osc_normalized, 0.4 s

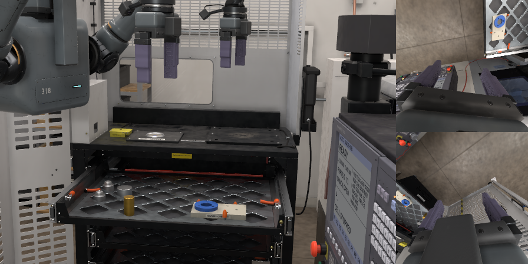R 579 -276 1628, 0 0 -100, 0 -100 0, 94. L 554 178 1627, 0 0 -100, 0 100 0, 94. Base. Camera 1119 -1177 1726, -44 88 -20, 89 45 2

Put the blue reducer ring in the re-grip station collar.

[0.000, 0.000, 0.000, 0.000, 0.000, 0.000, -1.00, -0.163, 0.232, -0.369, 0.000, 0.000, 0.000, -1.00, 0.000, 0.000, 0.000]
